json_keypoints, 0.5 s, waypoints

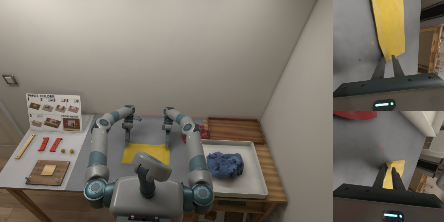R 610 -61 27, -69 3 -73, -73 -2 69, 24. L 610 237 27, -69 2 -73, -73 -1 69, 24. Base. Camera -354 -85 1349, 71 2 -70, 5 -100 2
{"right": {"points": [692.1, -64.0, 113.9, 625.6, -60.4, 11.8, 593.7, -61.2, 41.9]}, "left": {"points": [692.9, 234.7, 114.1, 594.2, 237.0, 42.4, 626.4, 237.7, 11.8]}, "base": [0.0, 0.0, 0.000]}

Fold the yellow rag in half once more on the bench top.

{"right": {"points": [703.8, -59.7, 140.8, 669.5, -60.4, 23.7, 630.3, -60.5, 43.4]}, "left": {"points": [706.6, 236.2, 144.5, 632.8, 235.8, 47.3, 672.4, 236.3, 27.3]}}
